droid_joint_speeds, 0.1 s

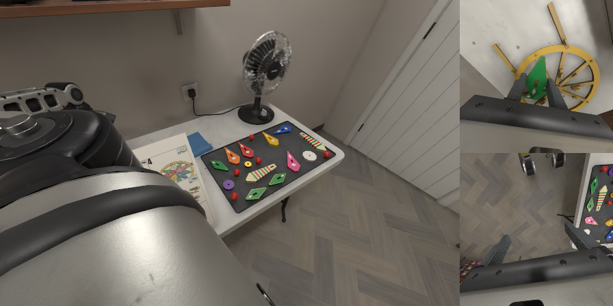R joints 104 32 -68 101 -71 115 -104, 385 -121 1138, 0 0 -100, 0 100 0, 110. L joints 93 132 -107 84 90 -75 76, 40 675 851, 1 0 -100, -83 -56 -1, 41. Torso joints 394. Base. Head 49 46. Camera 93 60 1269, 46 52 -72, 75 -66 0

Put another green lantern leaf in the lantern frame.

[-0.05, 0.03, -0.02, 0.07, -0.04, -0.05, 0.01, 0.00, 0.26, 0.19, -0.08, -0.53, -0.06, -0.05, -0.37, 0.99, 0.028, 0.000, 0.000, 0.00, 0.00, 0.00]
